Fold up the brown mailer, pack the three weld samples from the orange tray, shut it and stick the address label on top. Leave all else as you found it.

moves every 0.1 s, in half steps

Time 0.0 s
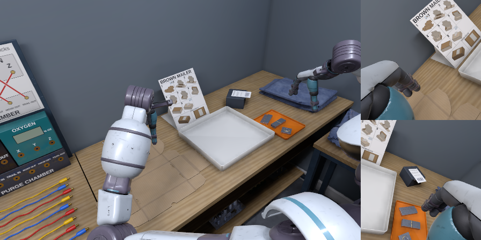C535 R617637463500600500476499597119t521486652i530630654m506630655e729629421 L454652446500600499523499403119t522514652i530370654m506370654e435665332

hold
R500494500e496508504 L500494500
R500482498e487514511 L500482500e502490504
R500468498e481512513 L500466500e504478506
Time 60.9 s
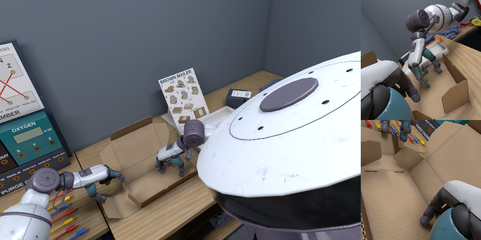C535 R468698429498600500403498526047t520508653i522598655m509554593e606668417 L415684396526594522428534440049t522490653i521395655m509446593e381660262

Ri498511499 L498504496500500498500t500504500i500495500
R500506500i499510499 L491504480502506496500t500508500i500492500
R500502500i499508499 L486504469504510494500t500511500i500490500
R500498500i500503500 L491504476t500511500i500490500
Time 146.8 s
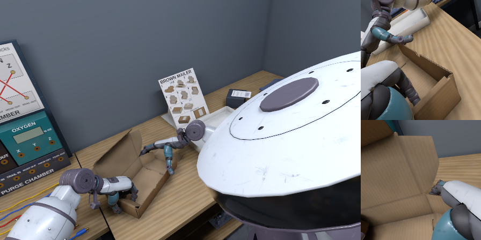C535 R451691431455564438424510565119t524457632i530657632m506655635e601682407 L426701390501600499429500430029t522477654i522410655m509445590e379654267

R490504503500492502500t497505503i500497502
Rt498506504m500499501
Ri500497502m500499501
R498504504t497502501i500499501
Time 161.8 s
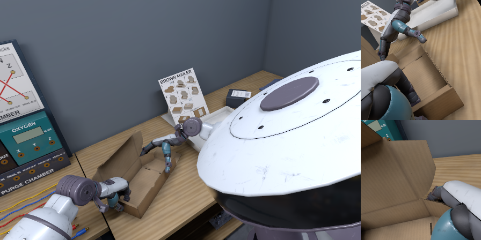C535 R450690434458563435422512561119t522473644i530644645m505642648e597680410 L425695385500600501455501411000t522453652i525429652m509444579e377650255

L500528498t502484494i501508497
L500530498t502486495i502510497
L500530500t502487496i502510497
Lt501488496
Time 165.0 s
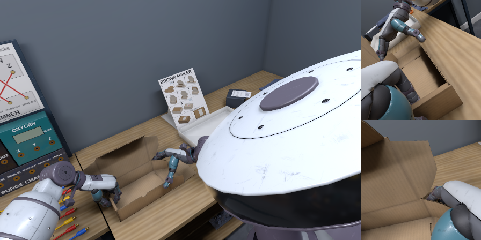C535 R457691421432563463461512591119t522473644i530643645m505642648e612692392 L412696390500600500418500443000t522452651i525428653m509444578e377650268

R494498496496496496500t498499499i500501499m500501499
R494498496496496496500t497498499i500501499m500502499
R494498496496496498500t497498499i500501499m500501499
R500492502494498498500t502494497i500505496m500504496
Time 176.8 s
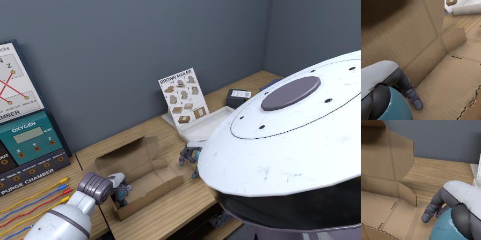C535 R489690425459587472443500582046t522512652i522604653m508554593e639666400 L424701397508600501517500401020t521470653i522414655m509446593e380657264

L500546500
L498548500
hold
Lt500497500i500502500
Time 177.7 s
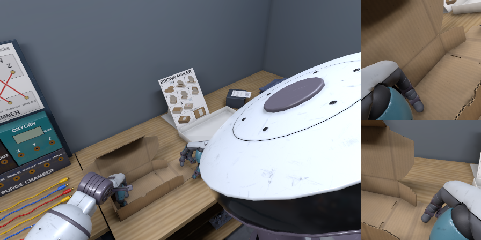C535 R489690425459587472443500582046t522512652i522604653m508554593e639666400 L424701396509600500517499401014t521468652i524422653m509446588e380657264

R493504510 Lt502488498i501504499m500500496
Lt500504502i498488503m500500506
hold
Lt501505503i498487503
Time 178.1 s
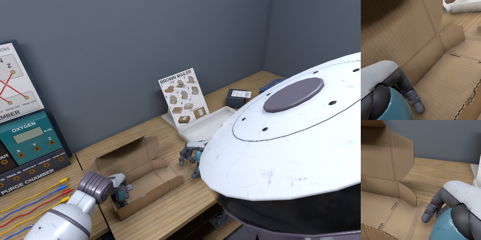C535 R489690425459587472443500582046t522512652i522604653m508554593e639667400 L424701396509600499516498401013t521468652i524423652m509446591e380657265

R492504502 Lt501504502i498487503
R477506491 Li498487503
R461508482498502498500 Lt502504502i498487503
R445508479 Li497486503
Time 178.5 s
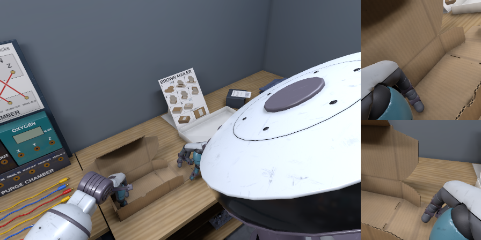C535 R485691423459586471444500583046t522512652i522604653m508554593e635670400 L424701397509600500516499401016t520469653i524420654m509446592e380657265

R439506485 Li497485502
R448506501500500500500 Li497484502
R459504518 Li497484502
R466506532 Lt502505501
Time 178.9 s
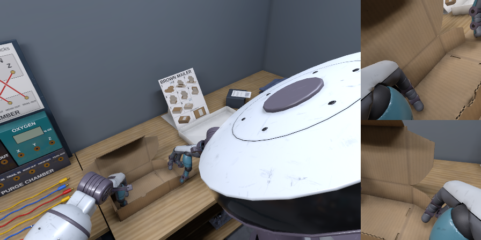C535 R475691421459586471444501583046t522512652i522604653m508554593e624677402 L424701397509600501516499401017t521469653i523417654m509446593e380657264

R464504536 Lt503505501i498484501
R456504529t498501500 Lt503506501i497484501
R449506515t498502500 Li497483501
R448510497
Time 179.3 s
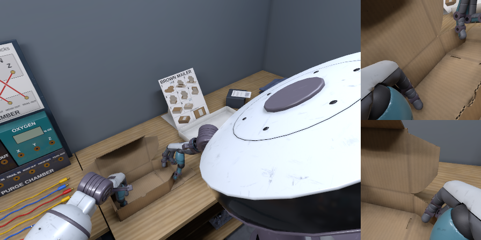C535 R467691426459586471444501583047t519511652i522604653m508554593e614679404 L424701397508600501516500401020t521470653i522414654m509446593e380657264

R449514485t500502501
R449516477e456522501
R461516482t502501501
R503510510 Lt504506501i498488501
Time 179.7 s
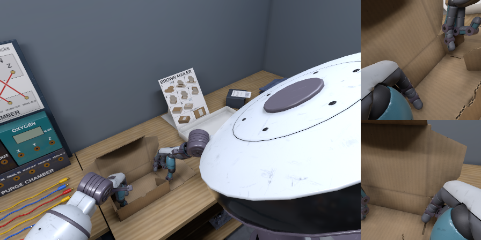C535 R459693422459586471443501583045t517513653i522604653m508554593e606684404 L424701397508600501516500401020t521470653i522413655m509446593e380657264

R548502539t504500500 Li498488502
R573496556t503499500
R573496558t502498500
R556496561 Li498488501
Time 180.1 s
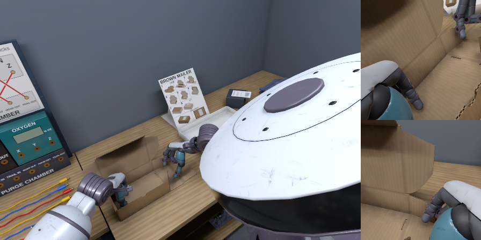C535 R471692430458586472444500583045t521513653i522604653m508554593e618677404 L424701397508600502516501401021t521470653i522414655m509446593e380657263

R532500562 Lt504505502
R500506566498494498500
R476508563500488500500
R463508548500486500500
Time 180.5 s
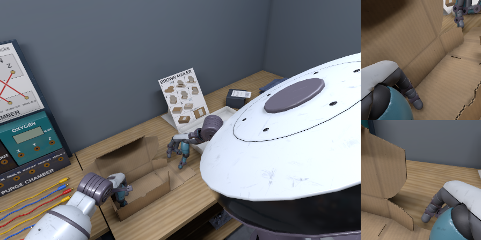C535 R473692442460586470440500580046t522512653i522604653m508554593e619673407 L424701397508600502516500401020t521470653i522413655m509446593e380657264

R459510522500486500500
R456508497500488500500e463502516 Li498489501
R459506480500490500500
R478504471500492498500
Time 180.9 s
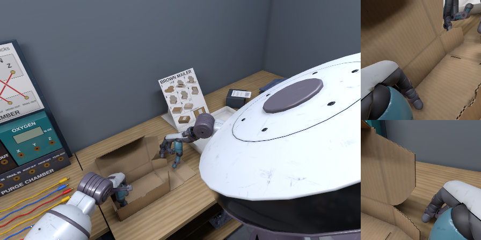C535 R465692442463586466433500574046t522512653i522604653m508554593e611674410 L424701397508600501516500401020t521470653i522413655m509446593e380657264

R500500470 Li498490501
R514500465498498500500
R514500461498500500500
R502502458500508500500
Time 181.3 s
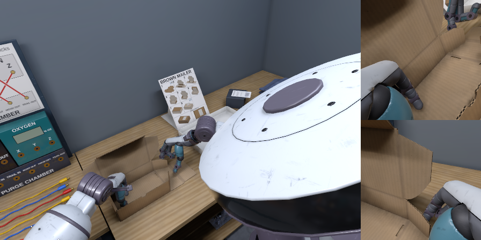C535 R467692435464587466432500573046t522512653i522604653m508554593e615674409 L424701397508600501516500401020t521470653i522413655m509446593e380657264

R483506455500516500500 Lt504505501
R466510458498518500500 Li498491501
R454514463498518500500i500499500
R448516467500512498500
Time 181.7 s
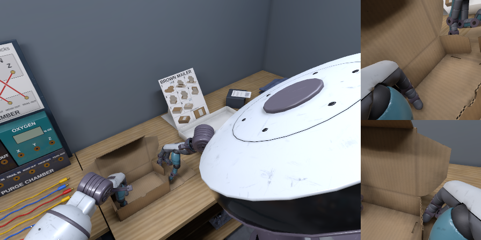C535 R464692425460586470440500580046t522512653i521604653m508554593e611681405 L424701397508600502516500401020t521470653i522413655m509446593e380657264

R448518471500506498500t498500499
R451518477
R459516482
R473510490
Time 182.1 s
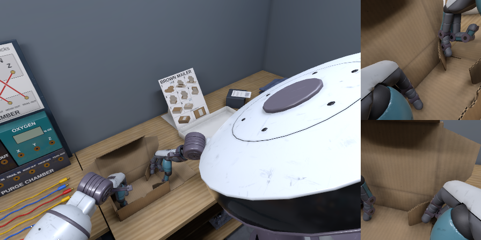C535 R455694419459586471443500582044t518514652i521603653m508554593e601686403 L424701397508600502516500401021t521470653i522414655m509446593e380657264

R494506502 Lt504504501i498491501
R523502523t502498500e532484504
R551500543e560470507
R569496554e576460506 Li498492501
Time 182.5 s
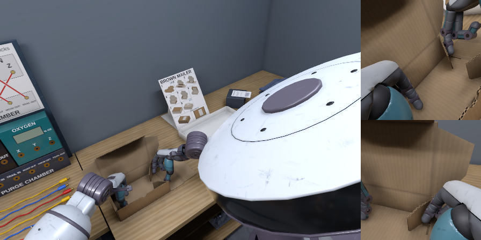C535 R459694422459587472444500583045t520513652i521603653m508554593e606683404 L424701397509600502516500401021t521470653i522413655m509446593e380657264

R571492554500498498500t502499500e575456508
R555488547502484496500
R536488536506470492500
R526488533505466490500
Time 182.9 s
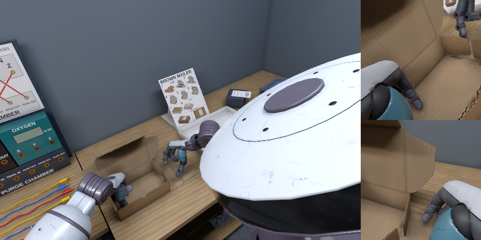C535 R471691430464588470435500576046t522512652i521603653m508554593e618673408 L424701397508600502516500401021t521470653i522413655m509446593e380657264

R522488527506468492500 Lt505503501
R513494519502480496500
R503500510500492498500
hold
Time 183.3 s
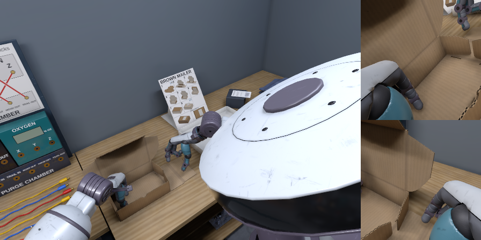C535 R475689433472590468424500566046t522512652i521603653m508554593e620667411 L424701397508600502516501401021t521471653i522414655m509446593e380657264

hold
Li498493501
hold
R496508504 Lt505502502
R496510504
Li498493500
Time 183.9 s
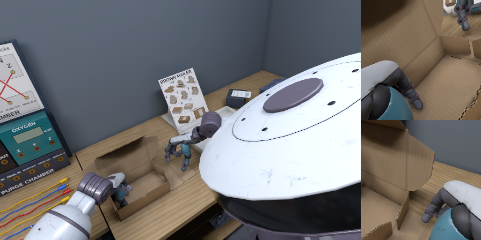C535 R475689433472591468424500565046t522512652i521603653m508554593e620668411 L424701397508600502516500401020t521470653i522413655m509446593e380657264

hold
Lt505503501
Ri500500499
R498506506502496500500t500503496i501497493 Li498495501
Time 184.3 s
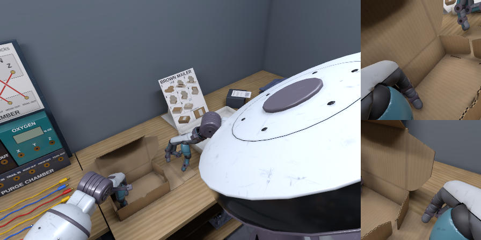C535 R475689433472591468424500565046t522512652i521603653m508554593e620668411 L424701397508600500516499401021t521470654i522412654m509446593e380657265

R500508508504488502500t501507489i502493488 Li498496501
R503510510508478502500t502510483i503492484
R505510512510470503500t502510486i502491489
R505510514512466503500t501506492i501496494 Lt504503500i498496501
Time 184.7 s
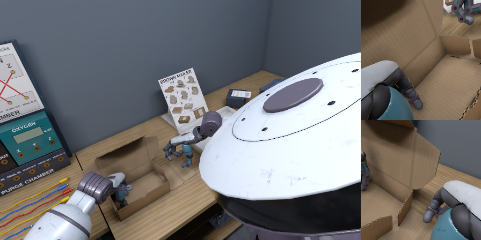C535 R477690434476592470416495554030t524523636i524592637m508554593e621666411 L424701397508600501516500401021t521470654i522413655m509446593e380657264

R507512514512466503500t500505497i500496499
R507512512512466503500t500502499i501497500 Li498496501
R505512512512466503500i500497500
R505512512512466503500t500501500
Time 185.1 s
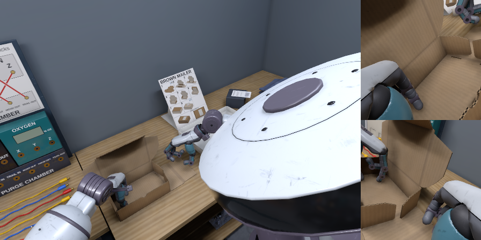C535 R479692436480594474405488530023t524527633i525588635m508554593e622664412 L424701397508600502516501401021t521471653i522414655m509446593e380657264

R505514512512466503500m500500499 Lt504501501
R507514512512466503500t500503499i500497499m500500498
R507514512512466503500t500500499i500499500m500500499
R507512512512466503500t500501500i500501500m500500501 Li498496501
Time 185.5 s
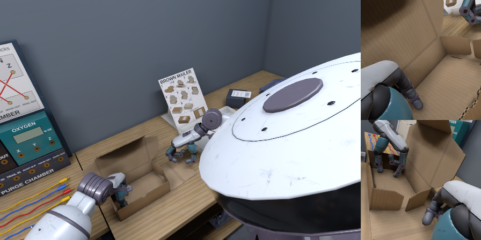C535 R481694438483596479401484505020t524529633i525586635m508554592e620664413 L424701397508600502516501401021t521471653i522414655m509446593e380657264

R507512512512466503500m500500501 Lt504500502
R507512514512466503500i500501500
R507514514512466503500
R507514514512466501500
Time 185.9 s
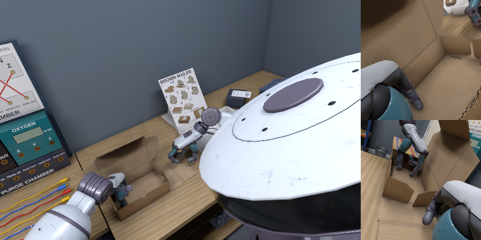C535 R483695440484598485404481479021t524529633i525587635m508554593e618665414 L424701397508600502516500401020t521470654i522413655m509446593e380657264

R507512512512464501500e483494511 Li499497500
R505516510512468501500 Lt505500500
R505522510510472501500
R502530508506482502500 Lt504500500i499497500
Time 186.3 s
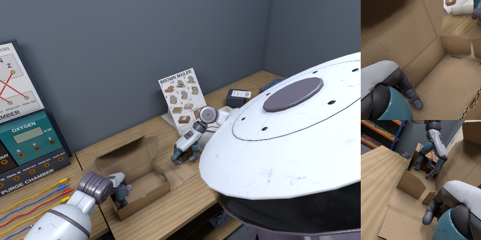C535 R485698441485598491412482455021t524529633i525587635m508554593e615664415 L424701397508600501516500401021t521470654i522413655m509446593e380657264

R498534506502492500500
R496532504
R496522504 Li499498500
R496514504
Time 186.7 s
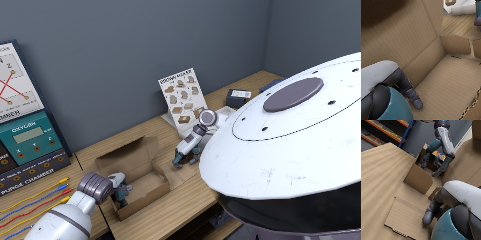C535 R485703442485598491414483452021t524529633i525587635m508554593e614666415 L424701397508600501516500401021t521470653i522413654m509446593e380657264

R496510504
Li499499501
Rt500499500
hold
Li499499501
L500550498
R492506500 Li499499500
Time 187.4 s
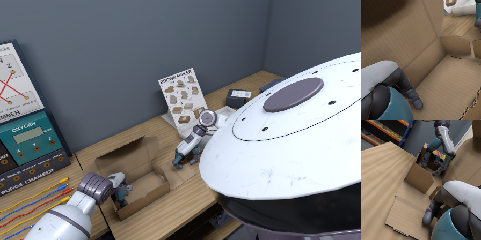C535 R485703442485599492414483452021t524529633i525587635m508554593e614666415 L424701397508600502516500401021t521471653i522414655m509446593e380657264

R488506499t500499501 L500552498t504499500i499499500
R486506497
R486506497t500500501
R486506497 Lt504498501
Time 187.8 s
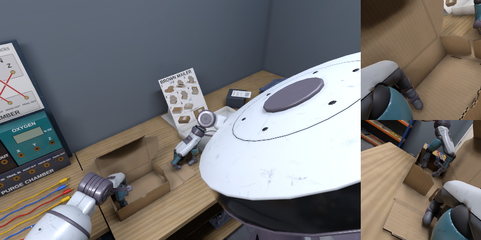C535 R484703440485599491414483452022t524528633i525587635m508554593e612667415 L424701397508600502516501401021t521471653i522414655m509446593e380657264

R486508499
R488508501 Li499500500
Lt504498501
Rt500502500
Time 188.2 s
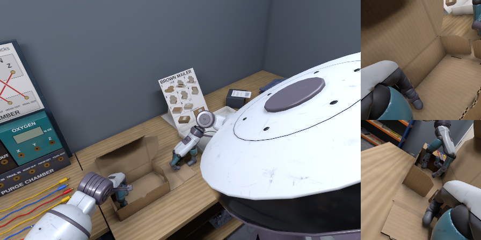C535 R483703440485599492414483452023t524527634i525587635m508554593e612667415 L424701397508600501516500401021t521470653i522413655m509446593e380657264

hold
Lt504498500
R490508501t500503499
R488510499 Lt504497500i499501500
R488510499t500504499
R488510499t499505499
Rt499506498
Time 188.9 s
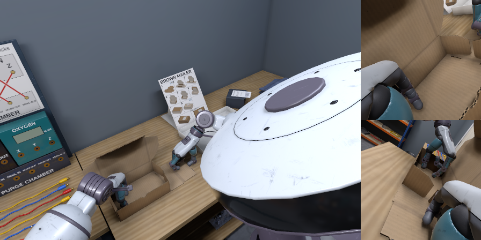C535 R482703439486599492414484452024t524526634i525587635m508554593e611667415 L424701397508600501516500401021t521471653i522413655m509446593e380657264

hold
Rt500507498 Li499502501
R488506499t500508498
R488502499
R488496499t500509497 Lt505495501
R486492499
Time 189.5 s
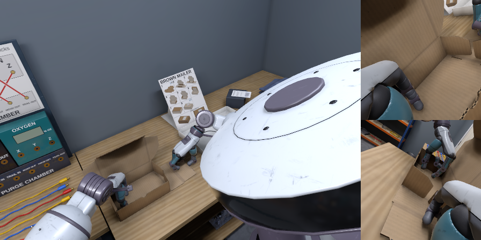C535 R482702439485599492414483452024t524526634i525587635m508554593e611667415 L424701397508600502516501401021t521471653i522415656m509446593e380657264

R484490497t500510496 Lt505495500i500500499
R482490495t500511496
R482488495
R480486493t500512495 L500552498t505495500
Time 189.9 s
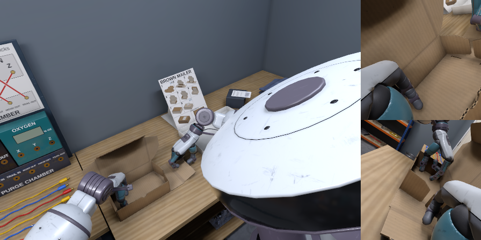C535 R482699439485599492414483452024t524526634i525587635m508554593e611666416 L424701397508600501516500401021t521471653i522413655m509446593e380657264

R478484493t500513495
R475484491
R473484490
R471486488 Li500502500
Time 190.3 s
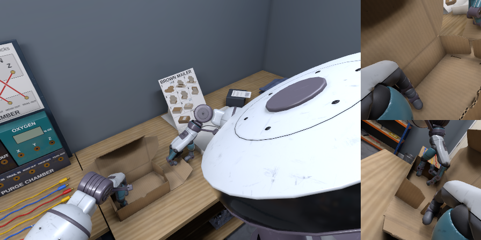C535 R480693437485599492414483452021t524530631i525587635m508554593e610665417 L424701397508600501516500401021t521470653i522413655m509446593e380657264

R467490488496498504500t500510499 Li500503500
R465496486493500510500e492510498
R463502484489500517500t500505502
R463504484485500523500t499501504 Li500504500
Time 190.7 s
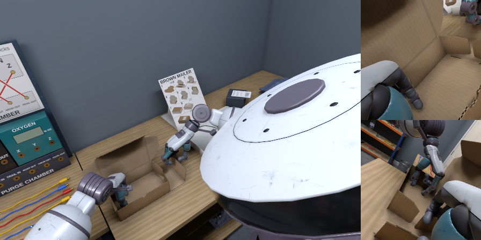C535 R474689433477596487416474453011t525539628i525587635m508554593e608666417 L424701397508600501516500401020t521469653i522412655m509446593e380657264

R469508490487498519500t499497505 Lt504496499
Rt499493506
R492514504498500502500t499490506 Li500505500
Rt499491504
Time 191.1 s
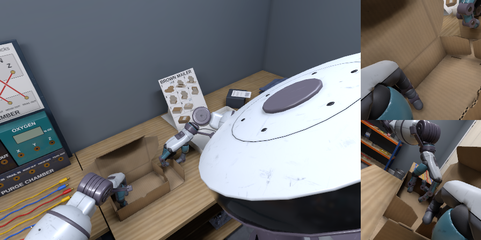C535 R471689432471594484418467454018t524532634i525587635m508554593e607670415 L424701397508600502516501401021t521471653i522414655m509446593e380657264

Rt500494502
Rt500496501 Lt504494500
hold
Rt501499499 Lt504493500i500503499
